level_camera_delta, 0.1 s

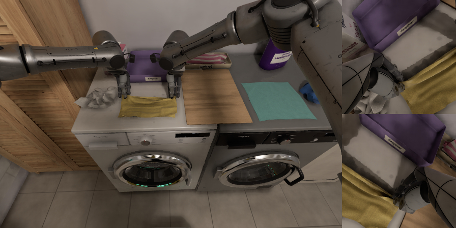R 6 506 550, 0 88 -48, 0 48 88, 0, tips 18 48 132, 25 57 134, 7 60 134, -11 55 132. L -205 507 548, 0 88 -48, 0 -48 -88, 0, tips 18 -47 132, 25 -61 135, 6 -60 134, -11 -56 131. Base. Head 0 49. Camera 548, 0 76 66, 100 0 0

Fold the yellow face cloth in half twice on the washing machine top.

R500503510499500500500t501512495i498493497m500495498r500501500 L500503510499500500500t501488495i498510496m500504498r500500500 B500500500
